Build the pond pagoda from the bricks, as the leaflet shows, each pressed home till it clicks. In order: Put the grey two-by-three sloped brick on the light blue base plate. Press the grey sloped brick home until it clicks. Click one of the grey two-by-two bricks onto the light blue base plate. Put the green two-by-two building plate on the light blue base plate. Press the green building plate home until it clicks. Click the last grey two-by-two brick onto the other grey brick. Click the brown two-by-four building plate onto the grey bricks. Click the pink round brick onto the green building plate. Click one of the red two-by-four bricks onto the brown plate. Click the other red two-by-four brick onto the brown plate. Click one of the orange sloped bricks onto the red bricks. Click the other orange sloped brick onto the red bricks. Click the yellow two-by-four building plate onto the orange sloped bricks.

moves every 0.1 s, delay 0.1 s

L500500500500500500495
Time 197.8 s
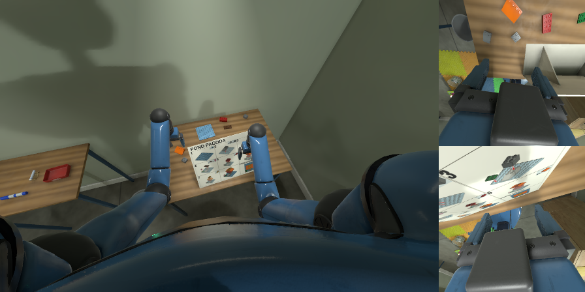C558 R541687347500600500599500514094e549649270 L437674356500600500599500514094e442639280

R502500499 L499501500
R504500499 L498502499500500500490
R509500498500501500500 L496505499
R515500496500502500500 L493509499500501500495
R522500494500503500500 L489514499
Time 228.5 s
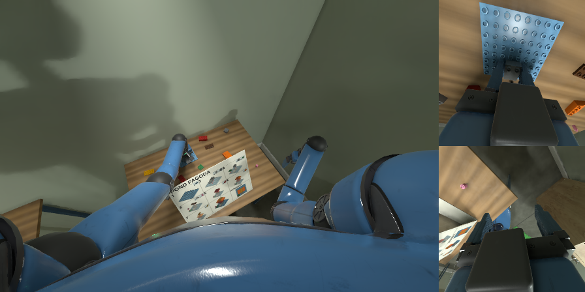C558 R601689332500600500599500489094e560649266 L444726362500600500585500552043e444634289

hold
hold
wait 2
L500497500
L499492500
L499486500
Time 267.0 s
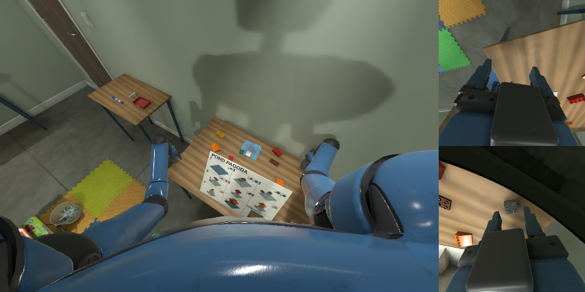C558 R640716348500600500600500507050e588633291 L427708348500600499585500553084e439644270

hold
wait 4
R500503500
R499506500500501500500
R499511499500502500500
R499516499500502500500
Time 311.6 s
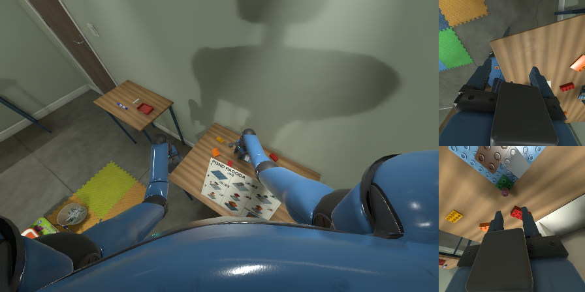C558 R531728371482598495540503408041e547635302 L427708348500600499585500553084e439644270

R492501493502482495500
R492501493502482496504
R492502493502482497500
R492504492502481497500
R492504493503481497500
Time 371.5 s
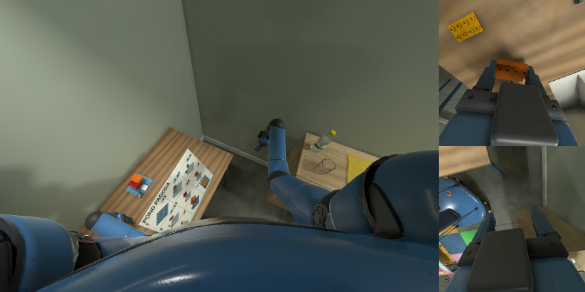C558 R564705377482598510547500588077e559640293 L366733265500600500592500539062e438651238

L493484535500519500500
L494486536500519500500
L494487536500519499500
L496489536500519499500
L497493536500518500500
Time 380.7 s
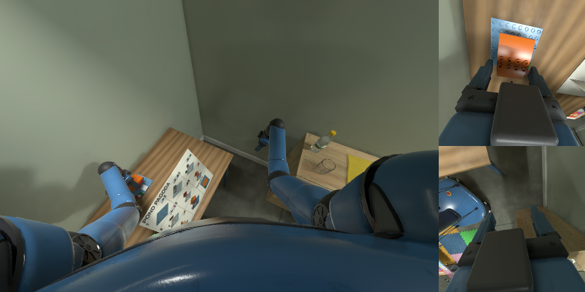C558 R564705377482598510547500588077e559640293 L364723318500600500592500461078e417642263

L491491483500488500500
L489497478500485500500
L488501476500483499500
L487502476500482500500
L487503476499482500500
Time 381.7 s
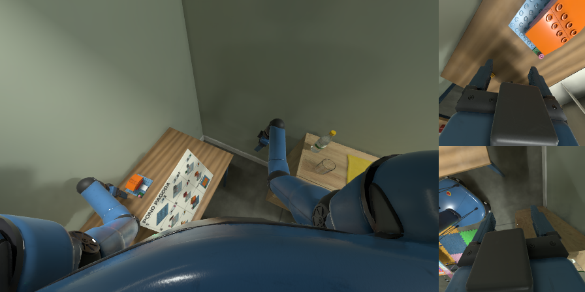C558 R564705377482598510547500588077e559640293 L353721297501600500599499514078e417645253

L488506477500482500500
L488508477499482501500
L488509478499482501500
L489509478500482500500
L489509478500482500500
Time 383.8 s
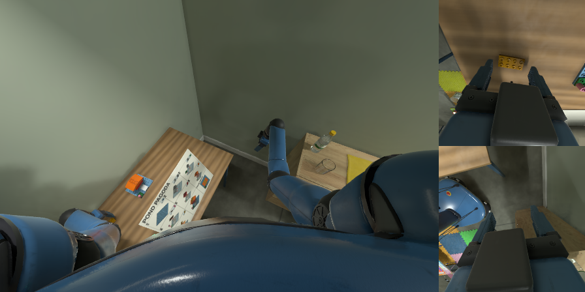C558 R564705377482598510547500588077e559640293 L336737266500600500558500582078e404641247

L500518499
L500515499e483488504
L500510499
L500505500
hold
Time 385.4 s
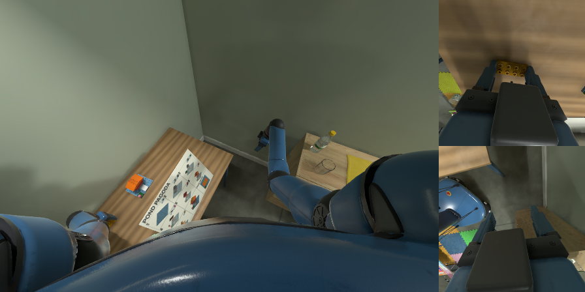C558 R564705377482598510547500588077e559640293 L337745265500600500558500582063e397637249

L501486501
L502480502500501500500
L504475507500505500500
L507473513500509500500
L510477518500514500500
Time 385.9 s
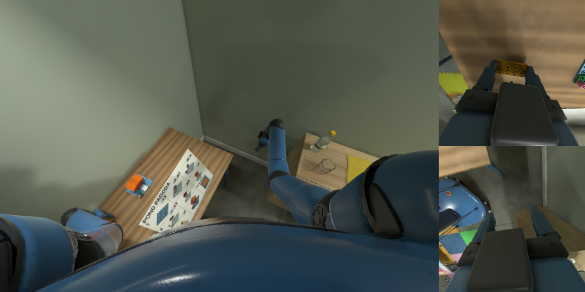C558 R564705377482598510547500588077e559640293 L338735268500600500562500579063e406642247

L511482522500518500500
L511484525500519499500
L511485525500519499500
L512486524500519500500
L513487524500519500500
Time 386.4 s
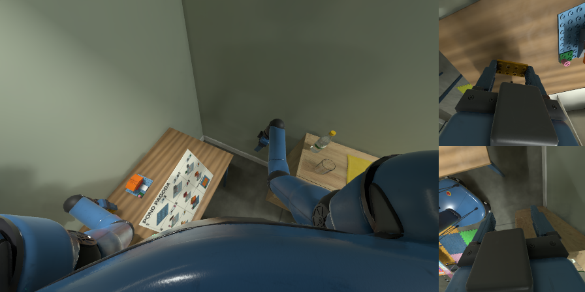C558 R564705377482598510547500588077e559640293 L343726279500600500582500557063e414645249

L512488524500519500500
L512490523500519499500
L512493523500519499500
L512495523501519500500
L512496522501519500500
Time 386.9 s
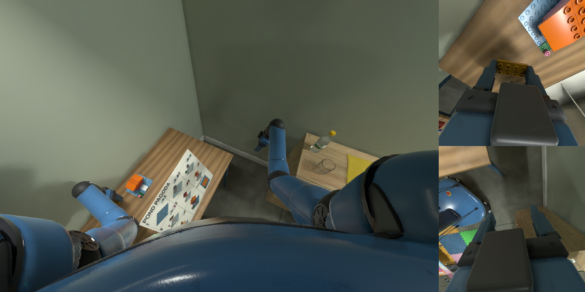C558 R564705377482598510547500588077e559640293 L350720292501600499597500523063e417645252

L513497522500519500500
L513497523500519500500
L513496523500519500500
L512496524500519500500
L512497525501519500500
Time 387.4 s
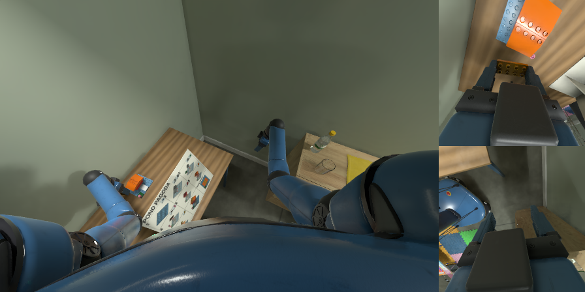C558 R564705377482598510547500588077e559640293 L358718306500600499599500483063e419645256

L513499526501516499500
L514501527500512499500
L511502525500507500500
L508504520
L505505512
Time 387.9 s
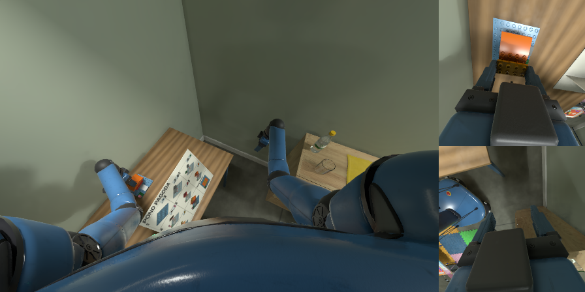C558 R564705377482598510547500588077e559640293 L364719320500600499592499461063e418643263

L502505505
hold
L500501499
hold
hold
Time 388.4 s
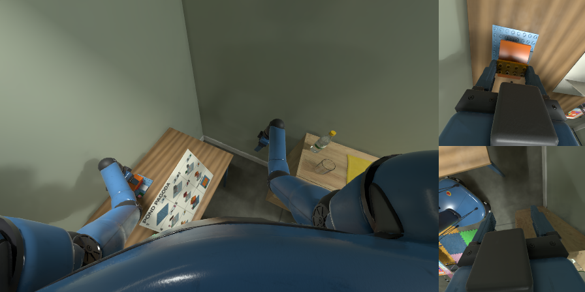C558 R564705377482598510547500588077e559640293 L365721322500600500592500461063e417642265

hold
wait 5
L500501499
hold
L500501500
hold
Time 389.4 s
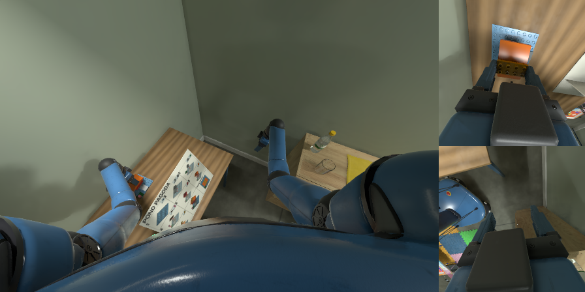C558 R564705377482598510547500588077e559640293 L365721322500600500592500462063e417642265

L500501500
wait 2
L500500500
hold
L500501500
hold
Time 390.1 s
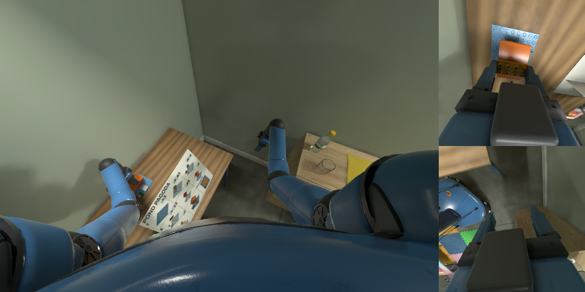C558 R564705377482598510547500588077e559640293 L365722322500600500592500462063e417642265

L500501500
hold
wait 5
L500502500
L500504500
L500506500
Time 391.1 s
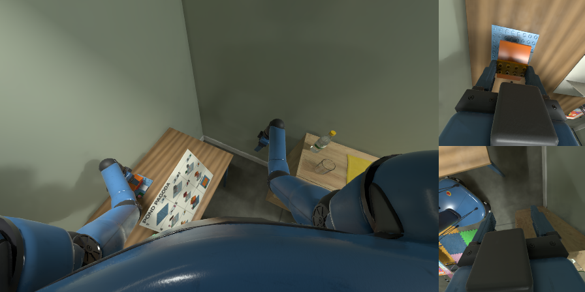C558 R564705377482598510547500588077e559640293 L365722322500600500592500462063e417642265

L500508499
L500510499
L500512499
L500513499
L500514500
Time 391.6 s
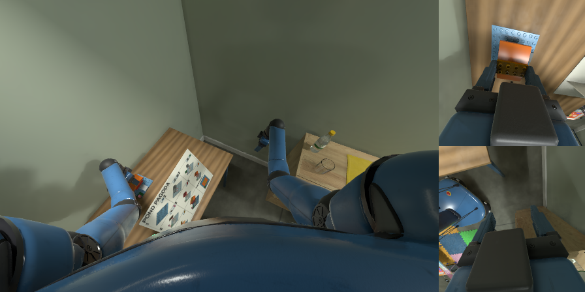C558 R563705378482598510547499588077e558640294 L364723323500600500592500462063e415641267

L500514500
L500515500
hold
hold
hold
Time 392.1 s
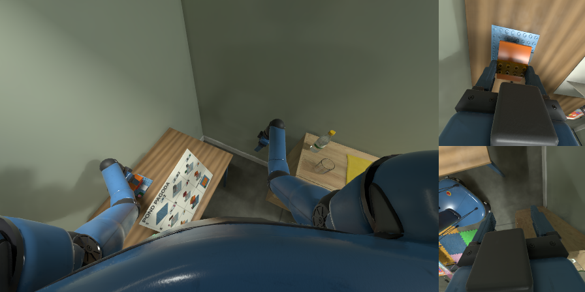C558 R563705378482598510547499588077e558640295 L364723323500600500592500462063e414641268

hold
hold
L500512499
L500510499
L500507499
L500504499
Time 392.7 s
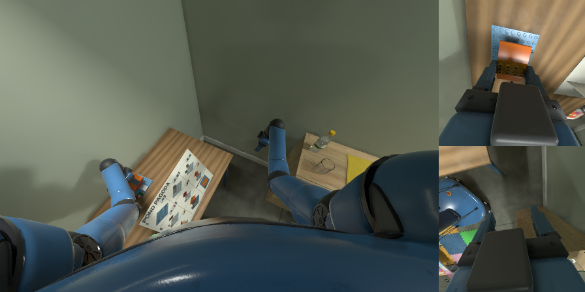C558 R563705378482598510547499588077e558640294 L364723323500600500592500462063e415641267

L500502500
L500500500
hold
L500499499500500500517
hold
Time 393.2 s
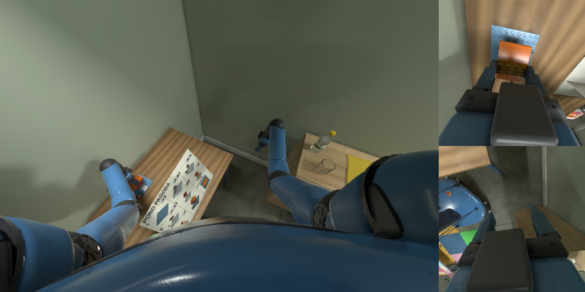C558 R564705377482598510547500588077e559640293 L365723322500600500592500462063e417642265

L500499500
hold
hold
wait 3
L500497499
L500493499
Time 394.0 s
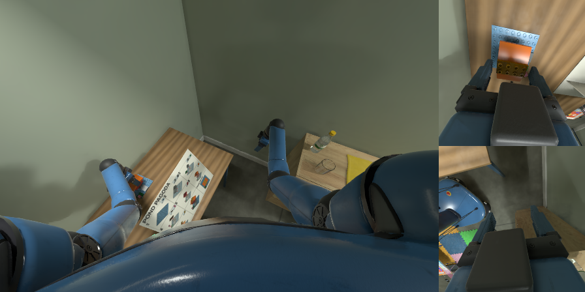C558 R564705377482598510547500588077e559640293 L365723322500600500592500462080e417642265

L499486498
L498481495
L494479485
L490480475
L486483467
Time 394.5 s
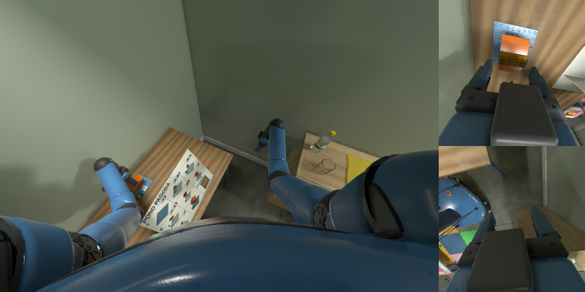C558 R564705377482598510547500588077e559640293 L364715319500600500592500462080e419643262

L484486462
L484489459
L484491459
L485494462
L487497465
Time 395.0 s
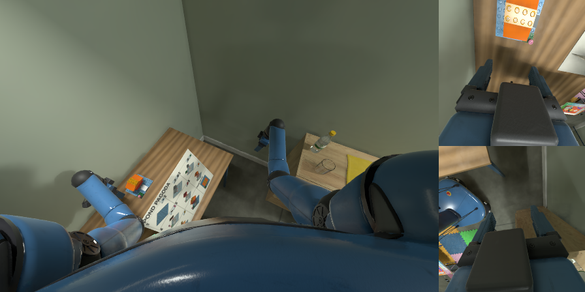C558 R564705377482598510547500588077e559640293 L355707298500600500592500462080e421646252

L489498471
L491498477
L494498484
L497499490
L499500496
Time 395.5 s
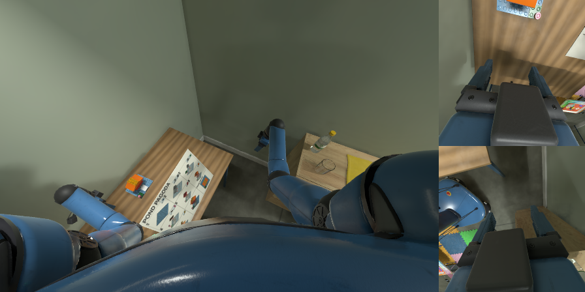C558 R564705377482598510547500588077e559640293 L350706284500600500592500462080e421647247

hold
hold
hold
hold
hold
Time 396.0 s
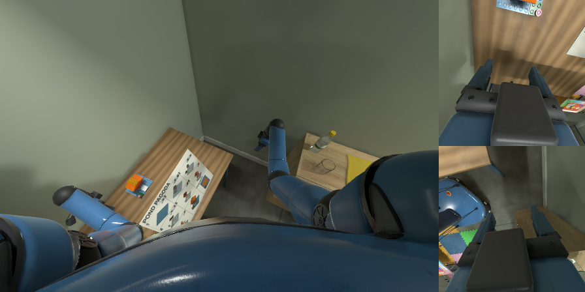C558 R564705377482598510547500588077e559640293 L350706283500600500592500462080e421647247

hold
hold
hold
hold
hold
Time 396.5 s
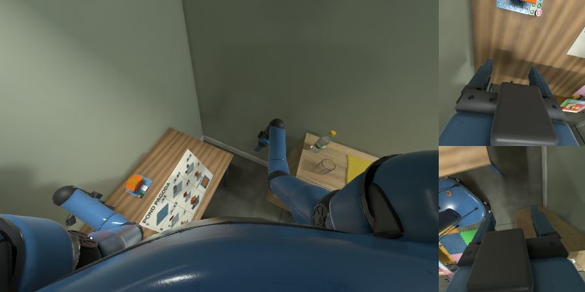C558 R564705377482598510547500588077e559640293 L350706283500600500592500462080e421647247

done
